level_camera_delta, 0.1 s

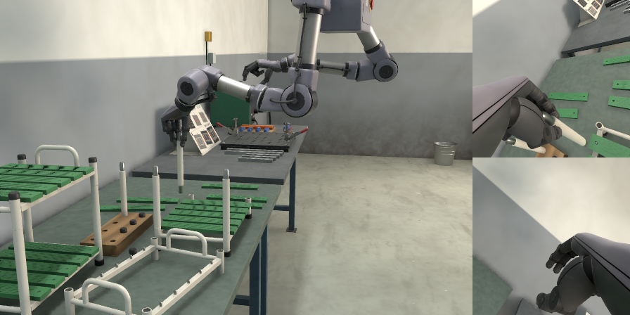R 61 127 2021, -62 78 12, -78 -63 4, 43, tips 15 18 124, 23 76 125, 5 76 125, -11 40 66, -27 38 59. L -183 289 1568, -1 100 3, 61 3 -79, 11, tips 14 -33 125, 21 -58 127, 5 -58 125, -12 -43 56, -28 -40 50. Base. Camera 556, 0 21 98, 100 0 0

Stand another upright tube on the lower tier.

R499500499500500500501t500500500i500501500m500500500r500500500l500500501 L499499499500500500489t503479493i499514495m500508496r500500500l500500500 B483472461
